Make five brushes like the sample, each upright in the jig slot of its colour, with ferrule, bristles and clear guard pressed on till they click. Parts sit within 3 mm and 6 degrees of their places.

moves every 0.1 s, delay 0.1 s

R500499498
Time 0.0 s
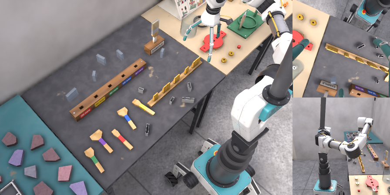C557 R570739475499600501421499438175t500404700i583548700m417548700e643705507

R500496498
R500490498e504492498
R500481498501500500500e505483496
R500472497e506475494
R501465497e506471493
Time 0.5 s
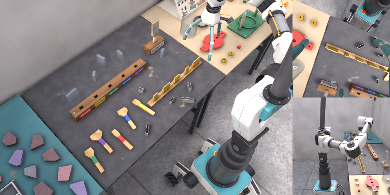C557 R570737475499600501421499438175t500404700i583548700m417548700e643702506

R500466498e506470493
R499467499e507470493
R499470499e507470494
R499469499e506471494
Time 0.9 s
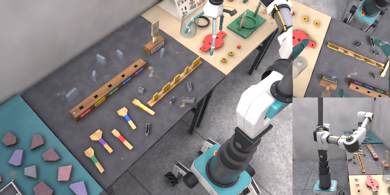C557 R571726475499600501421500438175t500404700i583548700m417548700e644692504

R499470499e506471495
R499471499e506473495
R499474498500500500500e506474496
R500478499e507477496
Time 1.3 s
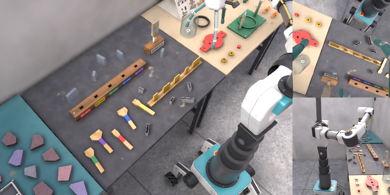C557 R570715475499600501421500438175t500404700i583548700m417548700e644682502

R500486499e507486498
Re506493499
hold
hold
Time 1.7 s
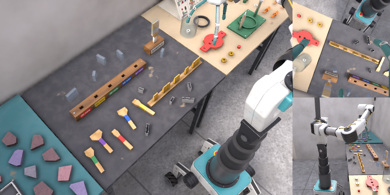C557 R570710475499600501421500438175t500404700i583548700m417548700e645676501

hold
R500498498500500500500
B500502503
B499509511
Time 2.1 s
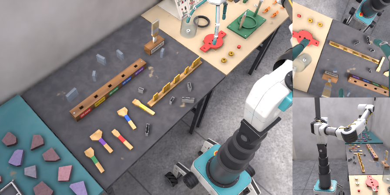C557 R570710475499600501421499438175t500404700i583548700m417548700e645676501

B497518522
B495528533
B493537544
B491544553
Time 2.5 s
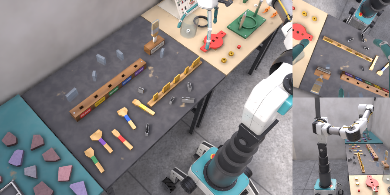C557 R561710468498600500425499434175t500404700i583548700m417548700e632676498

B489550561
B488555568
B487558574
B486561577
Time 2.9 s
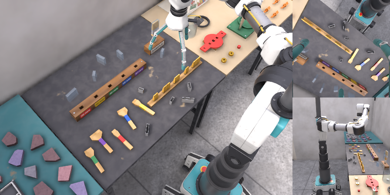C557 R525710435499600500440500420175t500404700i583548700m417548700e594675482

B485563579
B485564580
B486563579
B487561576
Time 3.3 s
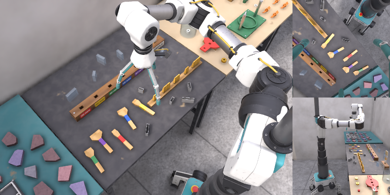C557 R495710390499600500461500408175t500404700i583548700m417548700e553676453

B487558572
R502499500 B488553566
B490546558
B492539549
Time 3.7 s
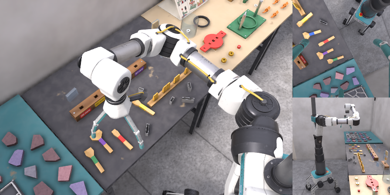C557 R479710345499600500481500402175t500404700i583548700m417548700e522676418

B494532539
B496523529
B497514518
hold
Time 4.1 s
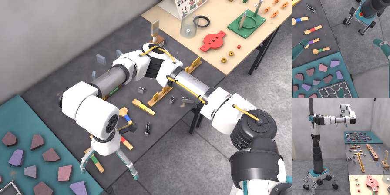C557 R473710320499600500491500400175t500404700i583548700m417548700e507676396

hold
hold
hold
hold
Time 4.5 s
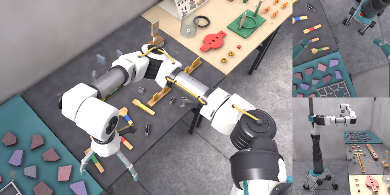C557 R474710321499600499492499400175t500404700i583548700m417548700e506676394

hold
hold
hold
hold
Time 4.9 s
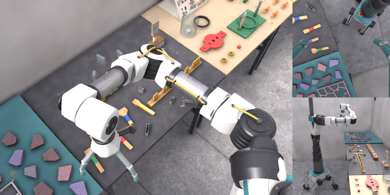C557 R474710321499600500492499400175t500404700i583548700m417548700e506676393

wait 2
R502499498
R504500497499499499500
R506502494498498497500
R509504492496497495500e504505505
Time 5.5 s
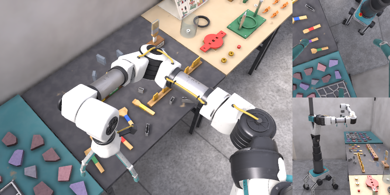C557 R474710320499600499492499400175t500404700i583548700m417548700e506676393

R512506489494496493500e505506506
R516506487492495492500e506507507
R520506484490494490500e505508505
R523506482489493488500e506511507
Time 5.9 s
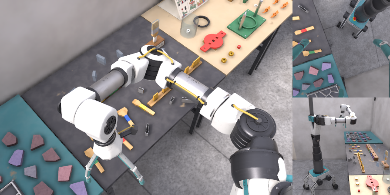C557 R478712317506600494496494400175t500404700i583548700m417548700e506677394

R525506479487492486500e507512508
R528504477484492485500e507514507
R530501475482492483500e508515508
R531497473480493482500e508516507
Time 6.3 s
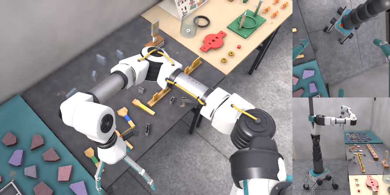C557 R487714309523595479503478403175t500404700i583548700m417548700e507680395

R532493472478494480500e510517509
R530488471475496479500e512518510
R528483471473498477500e513519511
R524477471472500476500e514520511
